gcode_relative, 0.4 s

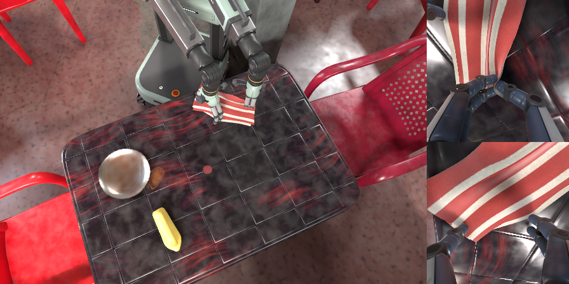R 444 367 737, 10 -3 -99, 45 89 1, 103, tips 0 -60 145, 12 60 147, -12 59 147. L 348 516 748, 10 2 -100, -98 -16 -10, 0, tips 0 5 142, 12 -8 145, -12 -7 145. Camera 939 591 1860, -31 -13 -94, -38 92 0

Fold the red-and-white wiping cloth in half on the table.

T1 G91 G1 X-4.7 Y-1.1 Z-0.1 A-0.3 B-0.1 C-4.0 S115.1
T1 M100 (thumb) 0.0 -5.2 -0.6
T1 M100 (index) 0.0 2.4 -0.8
T1 M100 (middle) 0.0 1.2 0.0
T2 G91 G1 X0.0 Y0.0 Z0.0 A0.0 B0.0 C0.0 S0.3
